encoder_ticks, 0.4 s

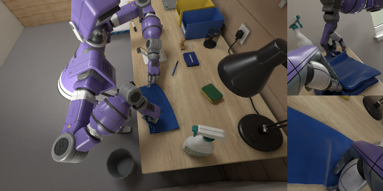R joints -38 74 86 144 -103 91 -138, 318 -366 24, -25 -10 -96, 96 -15 -24, 17, tips 15 24 125, 15 69 125, 6 44 74, -10 41 66. L joints 131 22 -105 115 119 -15 -14, 347 -169 33, -23 -41 -88, -7 91 -41, 0, tips 15 -40 126, 16 -55 126, 6 -45 63, -10 -43 55. Torso joints 330. Camera 329 -630 672, -3 53 -85, 99 -10 -10
1613,2894,3022,3686,870,3082,483,17,15,24,125,15,69,125,6,44,74,-10,41,66,3540,2303,849,3362,3399,1880,1885,0,15,-40,126,16,-55,126,6,-45,63,-10,-43,55,330

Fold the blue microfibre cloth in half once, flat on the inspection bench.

1609,2894,3016,3686,864,3076,484,18,15,24,125,15,71,125,6,44,74,-10,41,66,3526,2304,862,3327,3435,1836,1840,1,16,-58,120,19,-38,121,6,-44,63,-10,-42,56,332
